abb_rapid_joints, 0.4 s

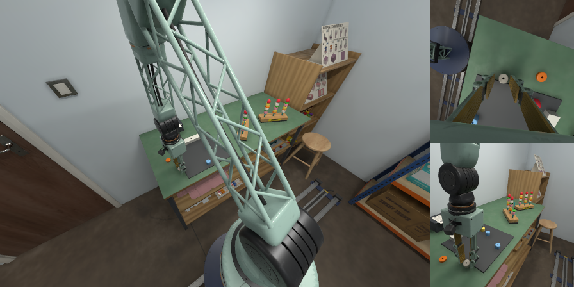R joints -8 41 131 0 8 88, 598 77 45, 0 0 -100, 98 18 0, 46. Torso joints 155. Camera 48 167 785, 59 -37 -72, -54 -84 0
MoveAbsJ [-7.7,41.2,130.5,-0.2,8.4,87.6], vmax, fine, tool0;
g_MoveTo 46.3;
Set_torso [155.0];

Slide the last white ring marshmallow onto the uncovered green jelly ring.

MoveAbsJ [-7.7,41.6,130.6,0.7,7.7,86.8], vmax, fine, tool0;
